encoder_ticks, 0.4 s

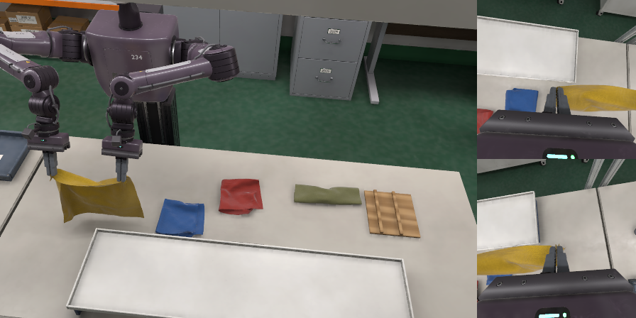R joints 123 44 -109 115 -73 -1 -17, 530 -157 1097, 45 4 -89, -3 -100 -5, 3. L joints 122 26 -107 109 -72 0 -7, 526 60 1095, 45 -4 -89, 0 -100 5, 3. Torso joints 751. Base. Camera 1401 468 2130, -69 -4 -72, -9 100 3
3449,2546,804,3354,1222,2032,1853,3,3433,2349,830,3291,1228,2044,1970,3,751,0,0,2048

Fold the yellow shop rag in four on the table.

3487,2541,798,3336,1228,2063,1816,4,3481,2345,817,3285,1231,2072,1978,6,751,0,0,2048
